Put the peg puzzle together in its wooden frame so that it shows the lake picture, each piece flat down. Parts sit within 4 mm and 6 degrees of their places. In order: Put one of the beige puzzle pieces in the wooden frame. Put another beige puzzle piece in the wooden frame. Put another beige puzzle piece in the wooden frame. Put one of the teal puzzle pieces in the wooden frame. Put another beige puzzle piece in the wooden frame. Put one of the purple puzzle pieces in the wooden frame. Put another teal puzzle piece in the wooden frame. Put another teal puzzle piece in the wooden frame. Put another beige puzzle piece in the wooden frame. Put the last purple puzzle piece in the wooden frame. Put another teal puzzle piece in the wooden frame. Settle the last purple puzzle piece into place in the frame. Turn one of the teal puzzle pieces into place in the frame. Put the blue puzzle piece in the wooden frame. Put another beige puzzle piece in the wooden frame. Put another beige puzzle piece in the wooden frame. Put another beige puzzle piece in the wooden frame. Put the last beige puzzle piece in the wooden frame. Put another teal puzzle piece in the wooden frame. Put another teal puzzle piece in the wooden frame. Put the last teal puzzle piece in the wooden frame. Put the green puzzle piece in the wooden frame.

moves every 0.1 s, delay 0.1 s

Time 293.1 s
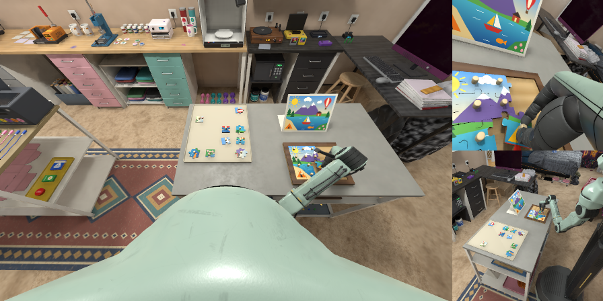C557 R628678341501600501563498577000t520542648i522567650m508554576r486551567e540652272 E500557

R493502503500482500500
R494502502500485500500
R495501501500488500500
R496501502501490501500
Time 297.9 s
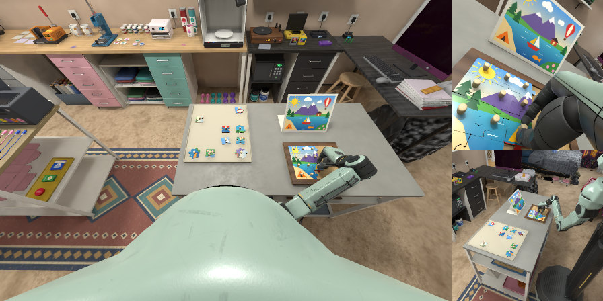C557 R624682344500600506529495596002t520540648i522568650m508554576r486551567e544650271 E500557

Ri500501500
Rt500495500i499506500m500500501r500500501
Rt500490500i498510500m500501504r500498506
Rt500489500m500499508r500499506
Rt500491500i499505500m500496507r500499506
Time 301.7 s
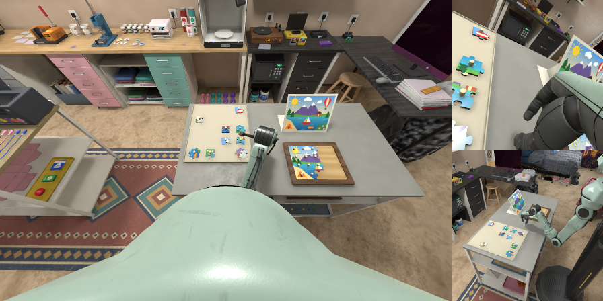C557 R545672370501600503552496585014t520533649i521579650m508552589r486548579e505661274 E500557

R460502532500502500500
R461503532500503501500
R462503532500503501500
R463503533501503500500
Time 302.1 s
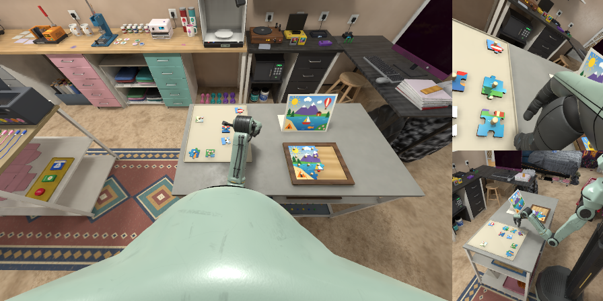C557 R528672383501600502556498583014t520533649i521579650m508552589r486548579e500658284 E500557

R463503534501503500500
R464503534500503500500
R465505534500503500500
R468506531500504500500
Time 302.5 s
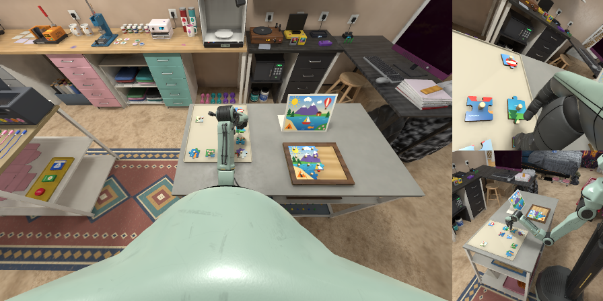C557 R512673398501600502560498580014t520533649i521579650m508552589r486548579e493652296 E500557

R473507526500504500500
R480509519501503500500
R488513512501503501500
R494515506
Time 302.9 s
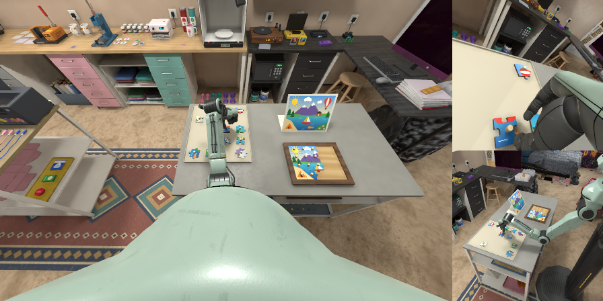C557 R502677408501600501564498577014t520533649i521579650m508552589r486548579e489648302 E500557

R497514502500501500500
R499512500
R499510500
R499508500
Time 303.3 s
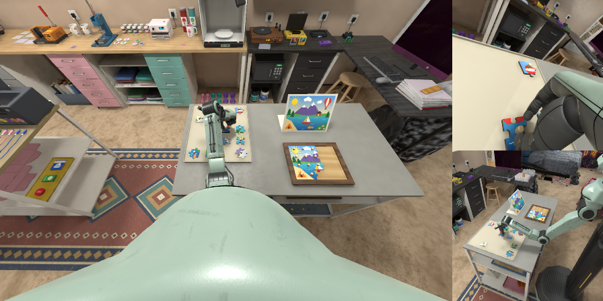C557 R501682409501600501566498575014t520533649i521579650m508552589r486548579e489648302 E500557

R499507500
R499505500
hold
hold
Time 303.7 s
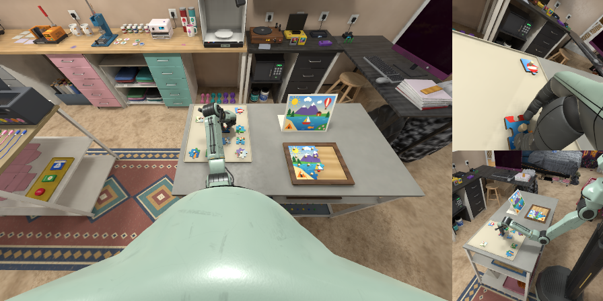C557 R501684409501600501565498576014t520533649i521579650m508552589r486548579e489648301 E500557

hold
hold
hold
R500502501
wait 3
R499501500501500500500t500505500i500496500
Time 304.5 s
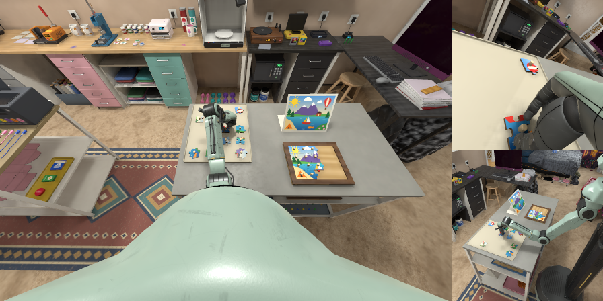C557 R501684409501600501565498576014t520533649i521579650m508552589r486548579e489648301 E500557

R498501499t500506500i500494500
Rt500506500
R499501500t500506500i501494500
Rt500506500i501494500
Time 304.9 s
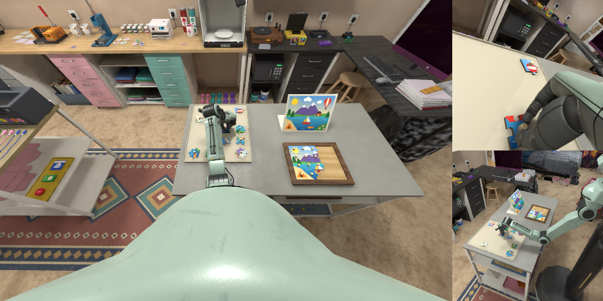C557 R501684409501600502565498576004t520540649i521573650m508552589r486548579e489649301 E500557

Rt500506500i501494500
hold
R499501500t500505498i501495498
R499498500t501510496i502490496m500500497r500500497
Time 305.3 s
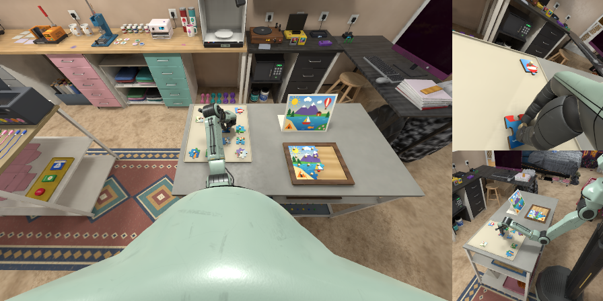C557 R501684409501600502565498576000t520543650i522570651m508552589r486548579e489649301 E500557

R499495501t501514495i502487495m500500496r500500496
R498490501
R499487499t502513496m500500496r500500497
R504485494m500500496r500500497
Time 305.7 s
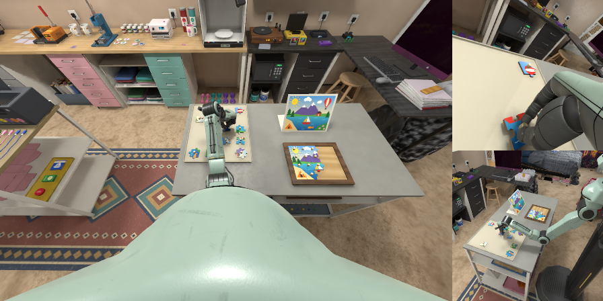C557 R501680409501600502565498576000t519544649i522569650m508553585r486548575e489648302 E500557

R510484488m500500496r500500497
R519488478m500500496r500501497
R527493470m500500496r500501497
R530496466
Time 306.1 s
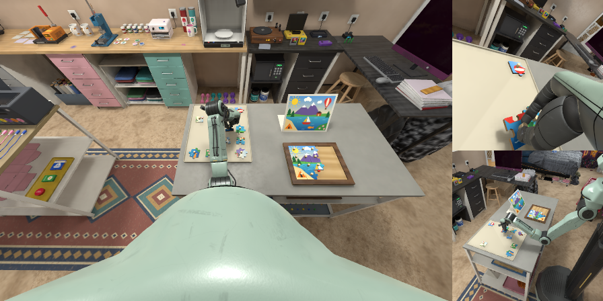C557 R509674400501600503565497576000t519544649i522569650m508553579r486549571e492652296 E500557

R531497465t503513496m500501497r500501497
R532499465
R533499465
R533499466r500502499
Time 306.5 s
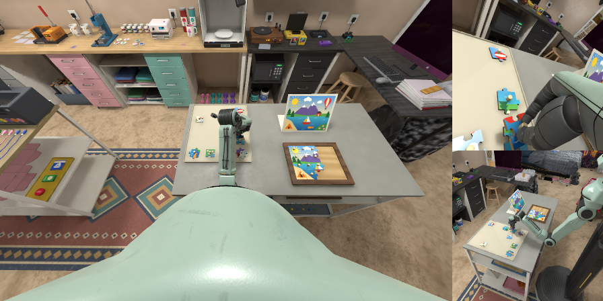C557 R523672384501600503565497576000t519544649i522569650m508554576r486550568e498658285 E500557

R533499467
R533500467
R534500468
R535500469
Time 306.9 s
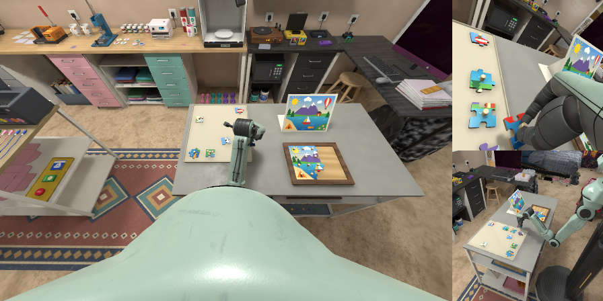C557 R539671370501600503565498576000t519544649i522569650m508554576r486552568e503661274 E500557

R536500470
R537500471
R538501473
R539501476
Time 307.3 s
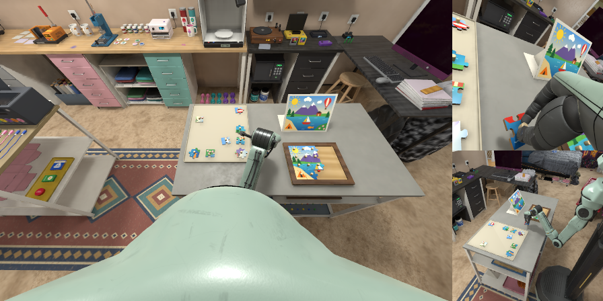C557 R556671357500600503565498576000t519544649i522569650m508554576r486552568e506663268 E500557

R540501478
R541502480
R542502481
R543502481
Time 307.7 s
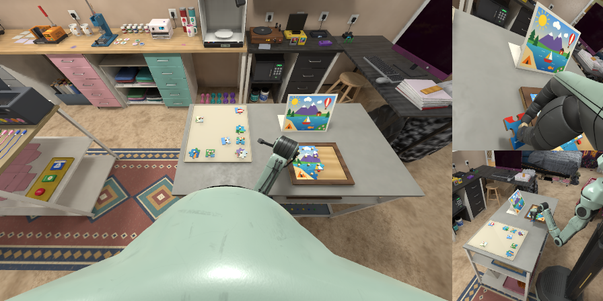C557 R574672347500600502565498576000t519544649i522569650m508554576r486552568e512663266 E500557

R544501482
R543501483
R542502484
R543502484
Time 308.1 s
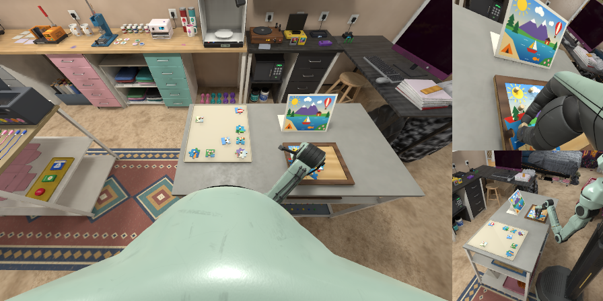C557 R594672340500600502565498576000t519544649i522569650m508554576r486552568e520661266 E500557

R543502484500501499500
R543501484
R540501486
R534503488t504513496m500500499
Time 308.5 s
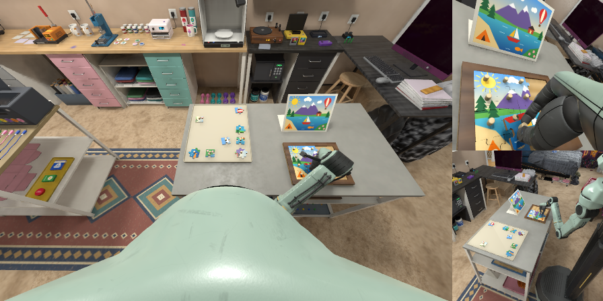C557 R613672333500600502566498575000t519544649i522569650m508554576r486552568e531657267 E500557

R528504490
R521504492
R515505494
R508507497
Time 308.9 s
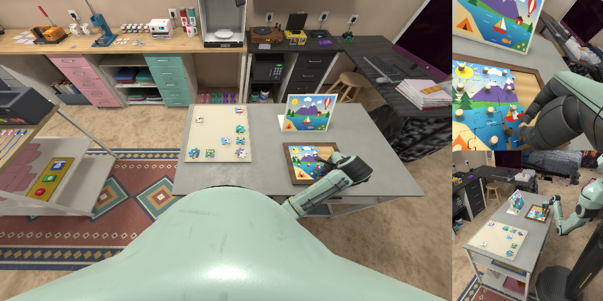C557 R624674329500600502566498575000t520544649i522569650m509554576r486552568e536655267 E500557

R502509500
R498510500
R498508500
R499506500
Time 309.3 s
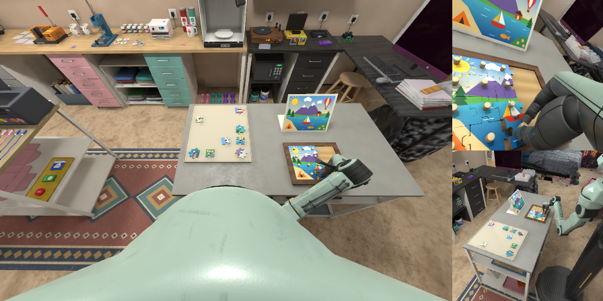C557 R625678329501600502566498575000t520544649i522569650m509554576r486552568e535656266 E500557

R499505500
hold
hold
hold
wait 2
